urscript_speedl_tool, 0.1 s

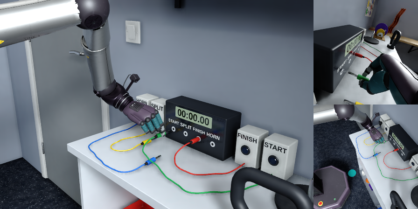R 10 416 949, 48 87 10, 64 -27 -72, 2, tips 17 34 125, 16 58 126, 7 45 64, -10 43 56, -22 42 51. Camera 469, 0 32 95, 100 0 0

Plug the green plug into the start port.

speedl(in_tool([0.022, -0.008, 0.018, 0.00, 0.00, 0.00]), a=5)
rq_move(255)
set_thumb([0.000, 0.000, 0.000])
set_index([0.000, 0.000, 0.000])
set_middle([0.000, 0.000, 0.000])
set_ring([0.000, 0.000, 0.000])
set_little([0.000, 0.000, 0.000])
